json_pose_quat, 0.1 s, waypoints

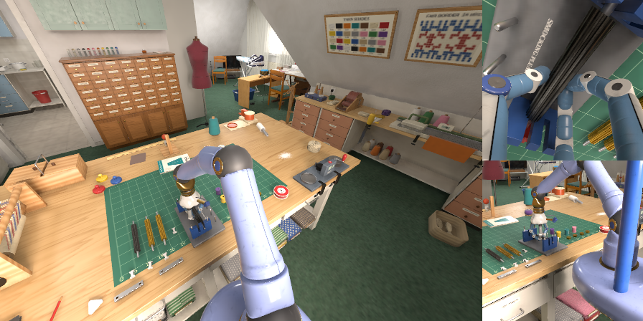R 575 24 50, 0 0 -100, -7 100 0, 15, tips 0 -23 146, 8 8 142, -8 8 142. Camera 15 106 750, 68 -42 -60, -52 -85 0
{"arm": {"position": [0.575, 0.024, 0.050], "rotation": [0.001, 0.033, -0.999, 0.001], "gripper": 0.015, "thumb": [0.000, -0.023, 0.146], "index": [0.008, 0.008, 0.142], "middle": [-0.008, 0.008, 0.142]}}

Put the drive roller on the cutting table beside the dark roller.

{"arm": {"position": [0.575, 0.022, 0.057], "rotation": [0.000, 0.032, -0.999, 0.001], "gripper": 0.000, "thumb": [0.000, -0.005, 0.138], "index": [0.008, -0.004, 0.139], "middle": [-0.008, -0.005, 0.139]}}
